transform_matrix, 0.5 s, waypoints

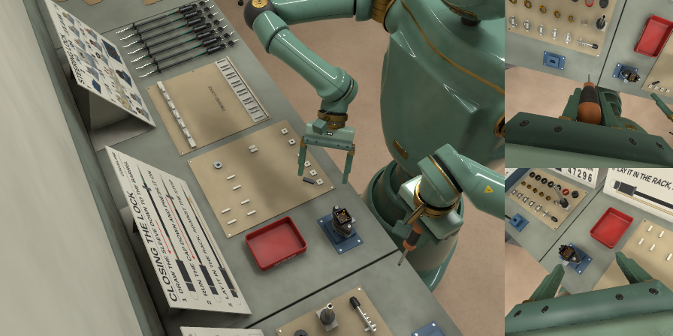R 393 0 957, 40 47 -79, 74 -67 -2, 95. L 364 268 1082, 0 -1 -100, 3 -100 1, 29. Base. Camera 793 514 1919, -22 -52 -82, -89 45 -5
right matrix: 0.536 0.744 0.399 0.393 0.581 -0.667 0.466 0.000 0.613 -0.018 -0.790 0.957; gripper: 0.095
left matrix: 0.999 0.032 0.003 0.364 0.032 -0.999 -0.006 0.268 0.003 0.006 -1.000 1.082; gripper: 0.029
base: 0.000 0.000 0.000

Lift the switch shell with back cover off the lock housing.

right matrix: 0.990 0.107 0.092 0.387 0.107 -0.994 0.008 0.077 0.093 0.002 -0.996 0.920
left matrix: 0.940 -0.340 0.000 0.358 -0.340 -0.940 0.000 0.309 0.000 0.000 -1.000 1.082; gripper: 0.000
